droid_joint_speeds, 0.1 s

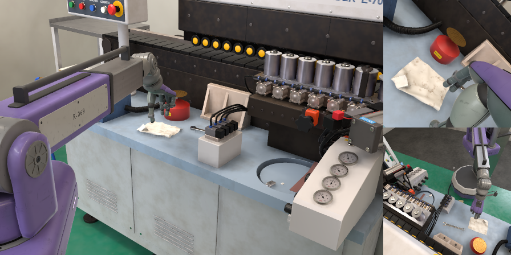R joints -69 86 190 -10 -53 17, 340 718 123, -2 -3 -100, 57 82 -4, 61, tips 15 9 122, 24 85 123, 6 85 123, -9 32 78, -18 32 70. Torso joints 491. Camera 297 -590 669, 11 90 -41, 99 -11 2

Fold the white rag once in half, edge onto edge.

[-0.01, -0.02, 0.038, 0.02, 0.03, -0.03, 0.36, 0.000, -0.010, 0.000, 0.000, 0.000, 0.000, 0.000, 0.000, 0.000, 0.000, 0.000, 0.000, 0.000, 0.000, 0.000, 0.000]
